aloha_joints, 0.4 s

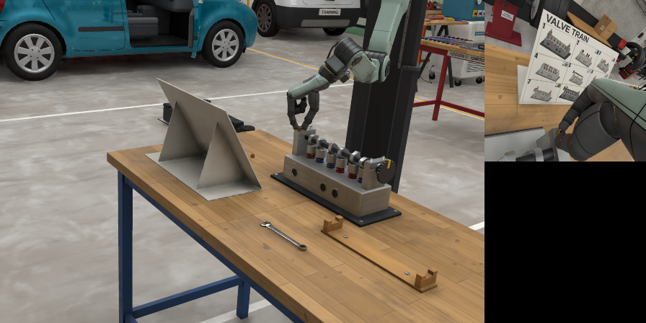R joints 14 30 82 -34 -95 60, 670 -253 1044, 0 0 -100, 15 -99 0, 0, tips 19 43 148, 22 68 150, 8 54 76, -13 52 68. Torso joints 801. Base. Camera 2387 -59 1549, -92 -20 -35, -23 97 7
[0.242, 0.525, 1.425, -0.586, -1.651, 1.040, 0.00, 0.019, 0.043, 0.148, 0.022, 0.068, 0.150, 0.008, 0.054, 0.076, -0.013, 0.052, 0.068, 0.801, 0.000, 0.000, 0.000]

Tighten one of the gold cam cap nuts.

[0.215, 0.644, 1.219, -0.663, -1.812, 1.399, 0.00, 0.025, 0.073, 0.135, 0.027, 0.039, 0.136, 0.008, 0.054, 0.076, -0.013, 0.052, 0.068, 0.801, 0.000, 0.000, 0.000]
